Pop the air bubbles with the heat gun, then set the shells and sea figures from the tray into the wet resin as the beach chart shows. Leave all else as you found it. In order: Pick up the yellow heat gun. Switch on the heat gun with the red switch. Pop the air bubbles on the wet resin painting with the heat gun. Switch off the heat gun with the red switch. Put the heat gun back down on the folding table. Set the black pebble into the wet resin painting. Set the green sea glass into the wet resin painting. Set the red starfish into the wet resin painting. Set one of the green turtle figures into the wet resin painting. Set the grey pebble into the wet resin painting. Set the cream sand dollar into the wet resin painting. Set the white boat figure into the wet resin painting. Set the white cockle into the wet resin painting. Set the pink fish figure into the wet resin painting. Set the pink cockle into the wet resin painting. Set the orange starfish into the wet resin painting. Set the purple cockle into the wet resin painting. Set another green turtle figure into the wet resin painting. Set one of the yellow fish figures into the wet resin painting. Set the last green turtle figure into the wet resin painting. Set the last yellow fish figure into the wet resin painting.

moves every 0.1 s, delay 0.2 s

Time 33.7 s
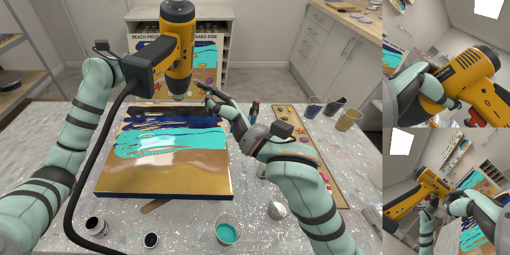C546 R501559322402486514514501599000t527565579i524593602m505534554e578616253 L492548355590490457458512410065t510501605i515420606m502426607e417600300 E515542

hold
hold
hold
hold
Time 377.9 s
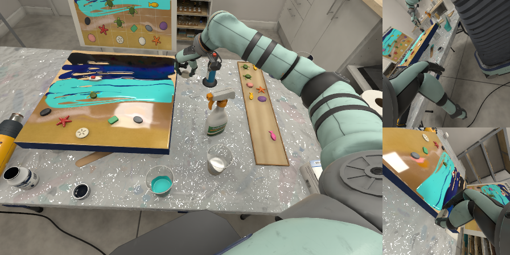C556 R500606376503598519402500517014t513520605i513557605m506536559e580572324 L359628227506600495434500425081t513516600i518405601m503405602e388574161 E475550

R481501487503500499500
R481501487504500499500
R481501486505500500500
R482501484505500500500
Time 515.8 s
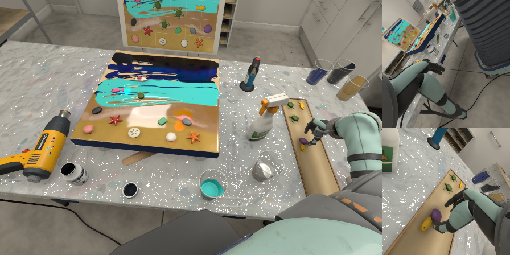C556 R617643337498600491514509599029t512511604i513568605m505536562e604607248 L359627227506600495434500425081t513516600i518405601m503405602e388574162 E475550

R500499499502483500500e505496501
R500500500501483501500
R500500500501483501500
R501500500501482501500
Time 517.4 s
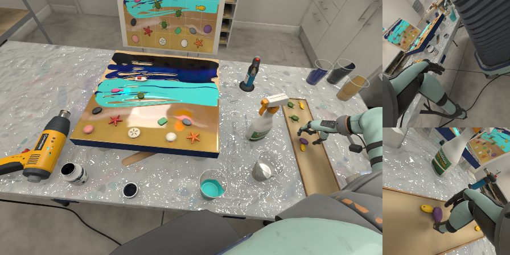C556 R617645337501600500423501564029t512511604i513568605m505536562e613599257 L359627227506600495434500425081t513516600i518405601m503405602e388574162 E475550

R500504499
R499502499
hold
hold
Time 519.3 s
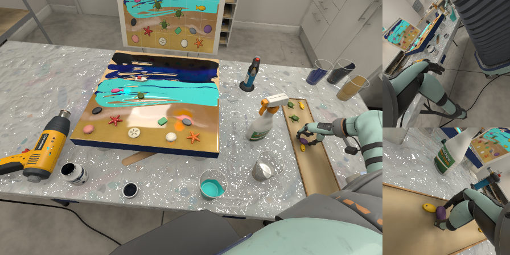C556 R616648338501600500423501564019t513517604i513560605m506536560e612600257 L359627227506600495434500425081t513516600i518405601m503405602e388574162 E475550

R500496500
R500495500t500505499m500500498
R500495499
hold
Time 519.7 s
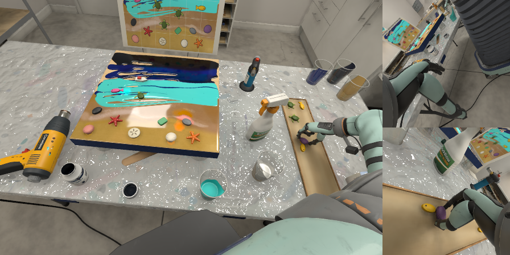C556 R616647338501600500423501564019t513517604i513560606m506536559e612600257 L359627227505600495434500425081t513516600i518405601m503405602e388574162 E475550

hold
hold
R500497500
R500494500
R500491500500500501500
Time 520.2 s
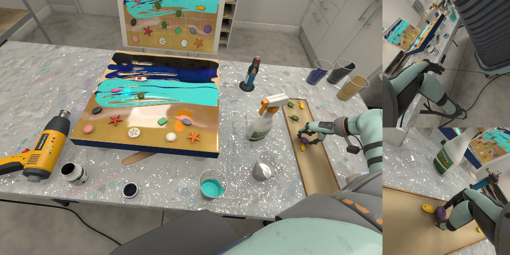C556 R616646338501600500423501564019t512517604i513560606m506536557e612599257 L359627227505600495434500425081t513516600i518405601m503405602e388574162 E475550

R501489500
R501487501501500501500
R501484502
R502483504501501500500
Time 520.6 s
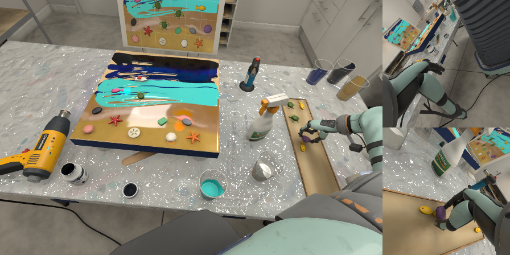C556 R616643338501600500423501564019t512517604i513560606m506536557e614598257 L359627227505600495434500425081t513516600i518405601m503405602e388574162 E475550

R503483505501502500500e503496503
R503482506500503500500
R503483506500503500500
R503483506501502500500
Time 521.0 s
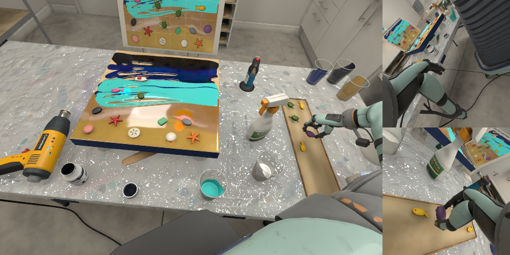C556 R617636340500600501425499566019t512517604i513560606m506536557e616595258 L359627227505600495434500425081t513516600i518405601m503405602e388574162 E475550

R503484507501502500500
R504484508501503499500
R504484508501503499500
R503484508501503499500
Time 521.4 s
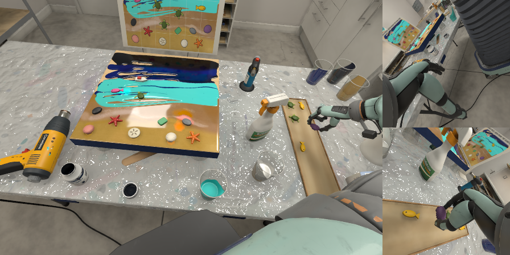C556 R618630342501600502427499568019t512517604i513560606m506536557e618592259 L359627227505600495434500425081t513516600i518405601m503405602e388574162 E475550

R503484508501503500500
R503484509501503500500
R501484509501503499500
R499484509501503499500
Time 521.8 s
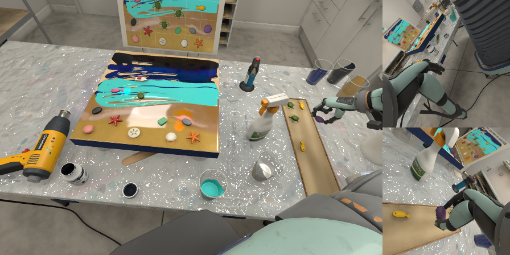C556 R620622347502600503430499572019t512517604i513560606m506536557e620588262 L359627227505600495434500425081t513516600i518405601m503405602e388574162 E475550

R498485510500503500500
R497486510500503500500
R495486511501502499500t501505500i500495499
R493486511501502499500e499498510
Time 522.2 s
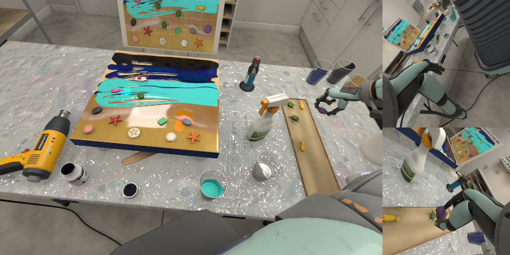C556 R620617351503600503434499575019t512517604i513560606m506536557e621586265 L359627227505600495434500425081t513516600i518405601m503405602e388574162 E475550

R492487511501502500500
R492490511501502500500
R491491511501502499500
R490490511500502499500
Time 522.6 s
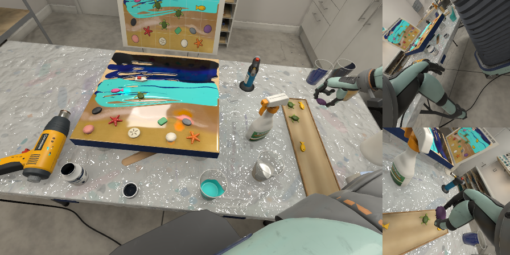C556 R617611357504600504436499577019t513517605i512560605m506536557e621583270 L359627227505600495434500425081t513516600i518405601m503405602e388574162 E475550

R489491511500502500500
R489491511501502500500
R489492511501502500500
R489492511
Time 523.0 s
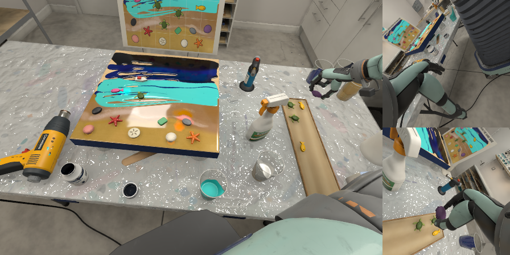C556 R613608361505600504439500579019t513517605i512560605m506536557e621582273 L359627227505600495434500425081t513516600i518405601m503405602e388574162 E475550

R488492510501501500500
R488492510501502500500
R488492509
R487492509500502500500
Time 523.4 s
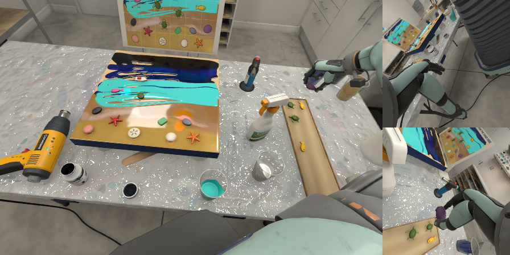C556 R607604367506600505441499581019t513517605i512560605m506536557e620579279 L359627227505600495434500425081t513516600i518405601m503405602e388574162 E475550

R487493509
R487494509501501499500
R486494508501502499500
R485495507
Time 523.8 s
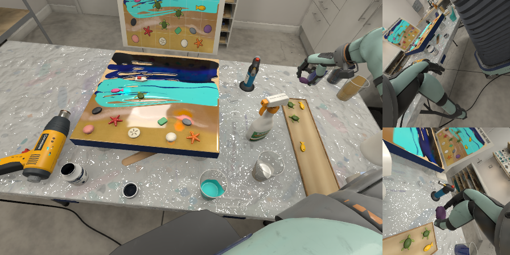C556 R601602371506600505443500582019t513517605i512560605m506536557e619577283 L359627227505600495434500425081t513516600i518405601m503405602e388574162 E475550

R485496507501501500500
R485496506501502500500
R485495505
R485496505500501500500e495501508
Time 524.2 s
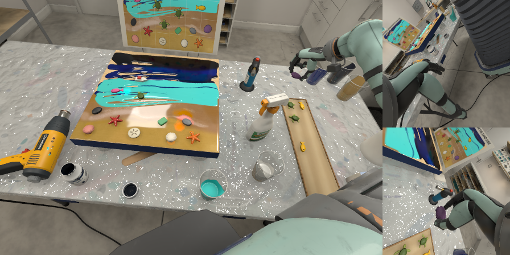C556 R595601375507600505445500583019t513517605i512560605m506536557e618576286 L359627227505600495434500425081t513516600i518405601m503405602e388574162 E475550

R485497504500501500500
R486497503501501500500
R489498502501501500500
R493498501
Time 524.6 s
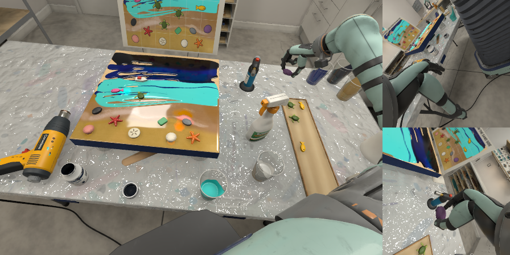C556 R588600378508600505447500585019t513517605i512560605m506536557e616576290 L359627227505600495434500425081t513516600i518405601m503405602e388574162 E475550

R496498501
hold
Rt499505499
hold
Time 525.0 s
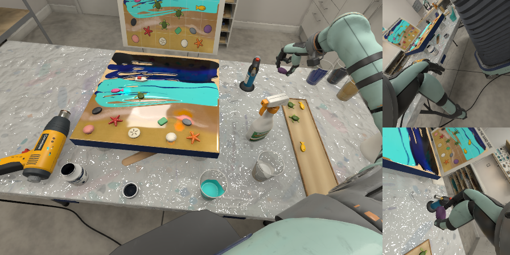C556 R584599379508599506447499585019t513517605i512560605m506536557e616576291 L359627227505600495434500425081t513516600i518405601m503405602e388574162 E475550

hold
hold
hold
R500498498
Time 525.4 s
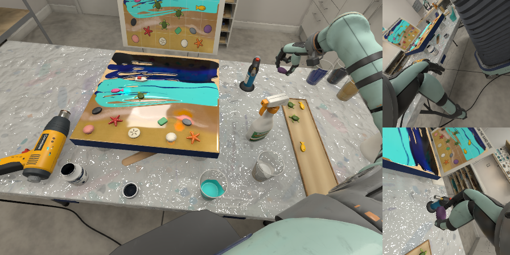C556 R584599379508600506447499585019t512517605i512560605m506536557e616576291 L359627227506600495434500425081t513516600i518405601m503405602e388574162 E475550

hold
R501498499
hold
hold
R498500499500501500500
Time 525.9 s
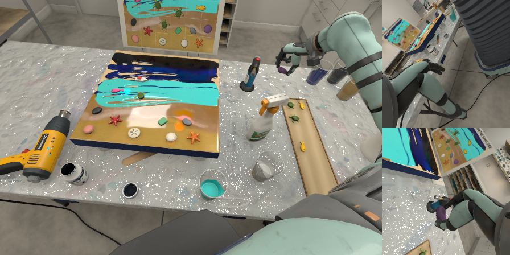C556 R585599378508600506447499585019t512517605i512560605m506536557e616576291 L359627227506600495434500425081t513516600i518405601m503405602e388574162 E475550

R496500500
R493499501499501500500
R490499501500501499500
R487499501500501499500
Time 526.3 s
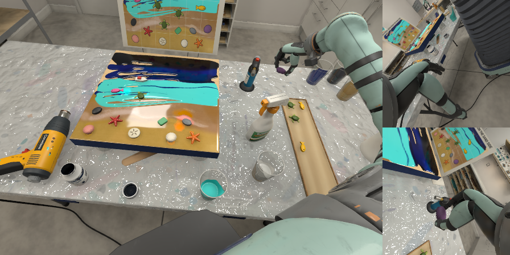C556 R583600379508600506448499585019t512517605i512560605m506536557e615576291 L359627227505600495434500425081t513516600i518405601m503405602e388574162 E475550

R485498501500502500500
R483497501
R483498500501501500500
R483498499501501500500
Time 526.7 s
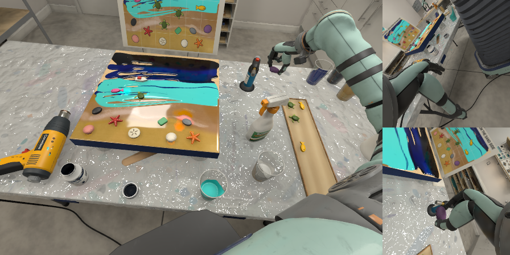C556 R577600380509599505450500587019t512517605i512560605m506536557e614575294 L359627227505600495434500425081t513516600i518405601m503405602e388574161 E475550

R482499498500501500500
R482498498500502500500
R483498497e494504506
R484499495500501500500
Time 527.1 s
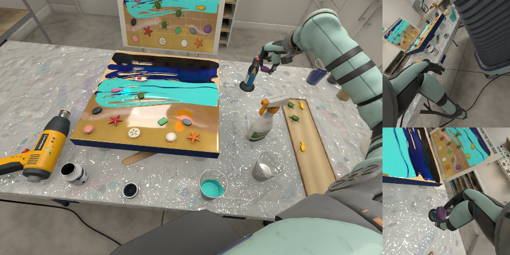C556 R569600380510599505452500588019t512517605i512560605m506536557e612575297 L359627227505600495434500425081t513516600i518405601m503405602e388574161 E475550

R484500493t502505499i501496499
R485500491501501500500
R485500490
R485500489500501500500
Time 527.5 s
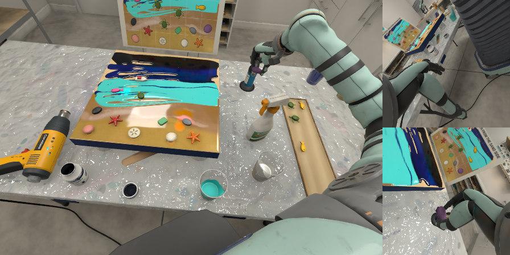C556 R561599377511599505454500589019t513517604i513560605m506536557e610576299 L359627227506600495434500425081t513516600i518405601m503405602e388574161 E475550

R486499488500502500500
R487499488
R487500488500501500500
R488500488
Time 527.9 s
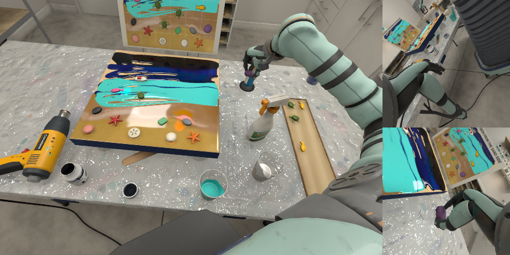C556 R555600373511599506456500590018t513517604i513560605m506536557e610576299 L359627227506600495434500425081t513516600i518405601m503405602e388574161 E475550

R489500487500501500500
R489501486e497504501
R488501486500501500500t499505499
R489501486500502500500
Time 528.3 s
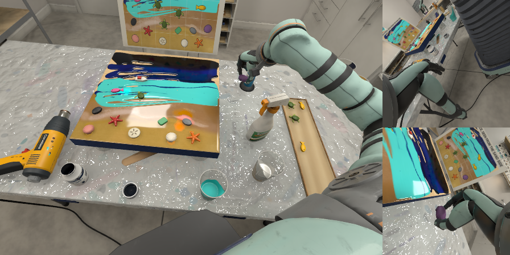C556 R549600367512599506457499590018t513517604i513560605m506536557e610576300 L359627227506600495434500425081t513516600i518405601m503405602e388574161 E475550

R490501486
R490501486
R489500486500501500500
R489501486
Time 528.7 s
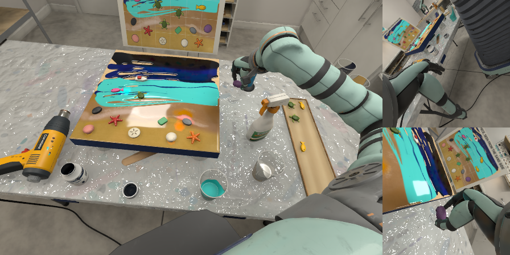C556 R544602361512599506459499591018t512517604i513560605m506536557e609577300 L359627227506600495434500425081t513516600i518405601m503405602e388573161 E475550

R490502487500501500500
R490503487500502500500
R489504487
R489504488499501500500
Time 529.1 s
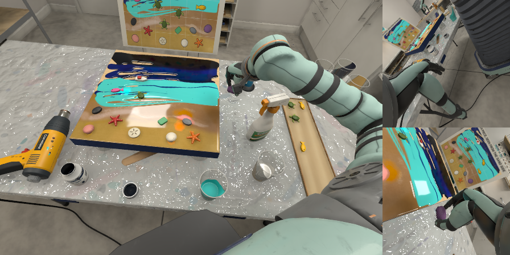C556 R538603355513599506461499592018t512517604i513560605m506536557e607578302 L359627227506600495434500425081t513516600i518405601m503405602e388573161 E475550

R490504488e491508503
R489505488500501500500
R489506489
R490507489500501500500
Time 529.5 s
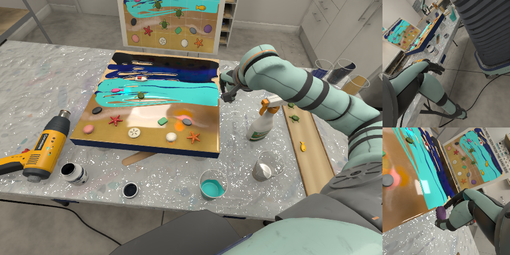C556 R533606350513599506463500593018t512517604i513560605m506536557e604581303 L359627227506600495434500425081t513516600i518405601m503405602e388574162 E475550

R489508489500501500500
R489508490500501500500
R489509490500501500500
R489509489500501500500
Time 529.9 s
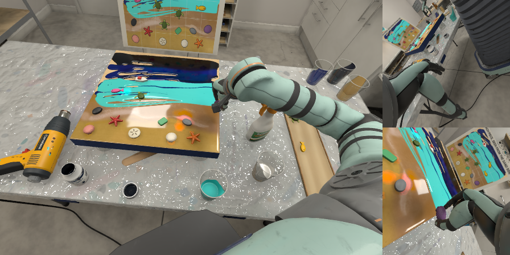C556 R528609346514599505464500593018t512517604i513560605m506536557e601584304 L359627227506600495434500425081t513516600i518405601m503405602e388574162 E475550

R490508490500501500500
R491509491500501500500
R492510491500501500500
R495510493t501505500
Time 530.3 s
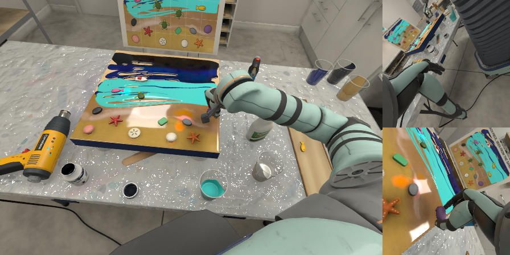C556 R522614341514599505466500594018t512517604i513560605m506536557e596590305 L359628227506600495434500425081t513516600i518405601m503405602e388574162 E475550

R498508496
R499506497500500500500
R499504498
hold
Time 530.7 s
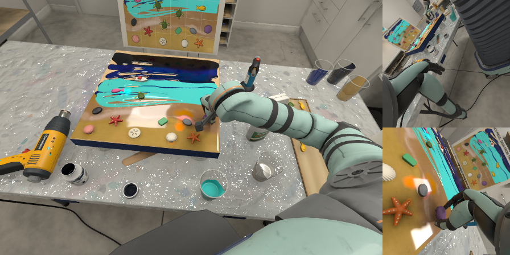C556 R521618340515599505466500594018t513517605i513560605m506536557e594592304 L359628227506600495434500425081t513516600i518405601m503405602e388574162 E475550

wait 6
R502499500
R502500500
R502501500
R501502500
